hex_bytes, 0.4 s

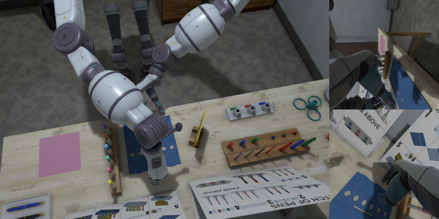R -36 926 214, -19 95 26, 19 29 -94, 41, tips 21 27 153, 30 88 155, 6 89 154. L -75 899 415, 16 57 -80, 98 1 20, 85, tips 21 14 152, 22 -129 152, 8 -55 93. Base. Camera 987, 1 90 44, 100 -1 0

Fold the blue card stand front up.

9017C27EE7F77ED7BDA848008008008008008008008008008228CD7C97D17FF7DF48580080080080080080080080080082D8027D3
